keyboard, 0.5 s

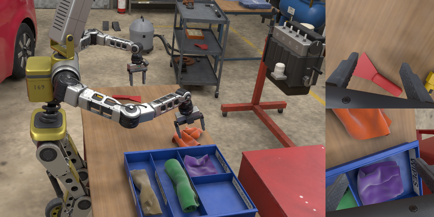R 212 982 1542, 30 95 7, 93 -31 22, 110. L -77 978 2036, 8 99 -15, -88 0 -47, 70. Base. Camera 1130, 4 49 87, 100 -7 0

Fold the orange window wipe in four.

R> a6 f2 w26
